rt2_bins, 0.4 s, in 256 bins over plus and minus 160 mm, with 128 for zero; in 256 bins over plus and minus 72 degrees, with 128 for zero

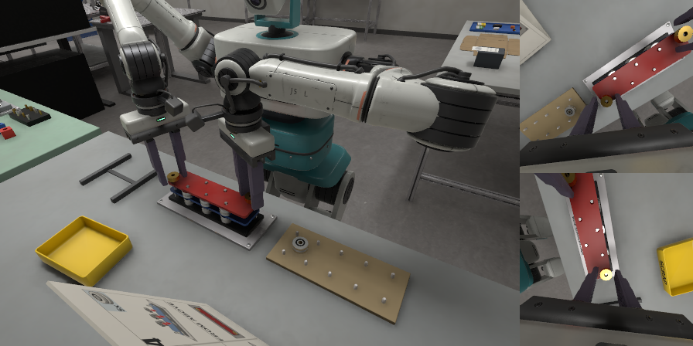R 391 -98 81, 0 0 -100, 94 -34 0, 39. L 361 102 80, -1 1 -100, -44 -90 0, 42. Base. Camera 741 391 492, -66 -46 -60, -54 84 -5

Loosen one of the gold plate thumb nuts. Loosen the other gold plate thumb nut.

0 128 128 128 128 128 128 255 128 128 128 128 128 128 255 128 128 128
